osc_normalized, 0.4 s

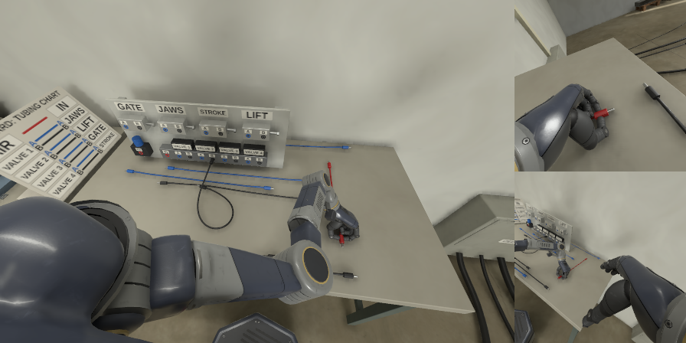R 377 -483 1270, 1 45 -89, 82 51 26, 96, tips 15 -12 123, 21 106 124, 4 106 125, -13 107 122, -28 104 102. L 483 -104 844, -34 -11 -94, -33 94 0, 1, tips 18 -34 105, 19 -58 106, 6 -43 72, -10 -40 64, -21 -39 58. Base. Head 25 48. Camera 105 30 1513, 61 28 -74, 42 -91 0

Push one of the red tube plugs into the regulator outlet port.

[0.000, 0.000, 0.000, 0.000, 0.000, 0.000, -1.00, 0.000, 0.000, 0.000, 0.000, 0.000, 0.000, 0.000, 0.000, 0.000, 0.000, 0.000, 0.000, 0.000, 0.000, 0.000, 0.000, 0.000, 0.000, 0.000, 0.000, 0.000, 1.00, 0.001, 0.012, 0.017, -0.004, -0.014, 0.022, 0.001, 0.000, -0.025, 0.000, 0.000, -0.015, 0.006, -0.007, -0.019, 0.000, 0.000, 0.000, 0.000, 0.000]
